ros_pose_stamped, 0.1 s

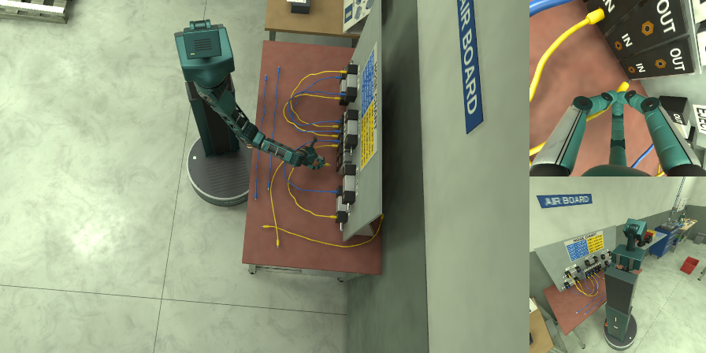R 356 470 71, 26 67 -69, 93 1 36, 0, tips 0 -9 154, 5 3 152, -9 5 154. Base. Camera 973 -48 2122, -29 10 -95, 25 97 3
pose: {position: {x: 0.3562, y: 0.4700, z: 0.0712}, orientation: {x: -0.598, y: -0.699, z: -0.370, w: 0.131}}
gripper: {position: 0.0000}
thumb: {thumb_x: 0.0000, thumb_y: -0.0088, thumb_z: 0.1536}
index: {index_x: 0.0052, index_y: 0.0030, index_z: 0.1524}
middle: {middle_x: -0.0086, middle_y: 0.0050, middle_z: 0.1542}
base: {forward: 0.0000, left: 0.0000, turn_left: 0.000}

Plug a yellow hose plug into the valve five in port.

pose: {position: {x: 0.3592, y: 0.4789, z: 0.0601}, orientation: {x: -0.598, y: -0.700, z: -0.368, w: 0.129}}
thumb: {thumb_x: 0.0000, thumb_y: -0.0002, thumb_z: 0.1496}
index: {index_x: -0.0028, index_y: -0.0010, index_z: 0.1475}
middle: {middle_x: 0.0015, middle_y: -0.0011, middle_z: 0.1479}
